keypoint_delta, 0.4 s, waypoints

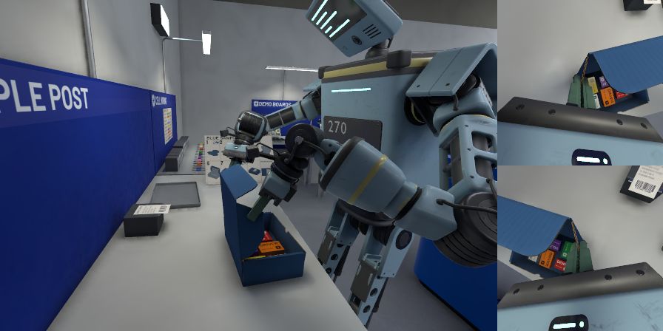R -57 251 786, -32 86 -40, -73 5 68, 2. L 20 251 522, -48 86 14, 20 -5 98, 2. Base. Camera 460, 1 25 97, 100 -3 0

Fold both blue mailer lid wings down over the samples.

R532501439448503575474501579 L493498567497504411520502423 B500500500
